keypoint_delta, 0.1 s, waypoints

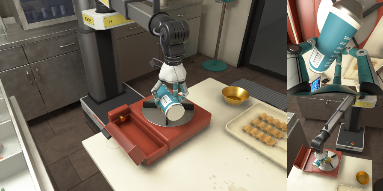R 85 453 633, 0 100 1, 96 -1 29, 49, tips 0 -55 146, 9 19 140, -10 19 140. Camera 623, -2 57 82, 100 4 0

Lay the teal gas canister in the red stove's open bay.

R441500465515500492480501504t500541490i487478487m513478487
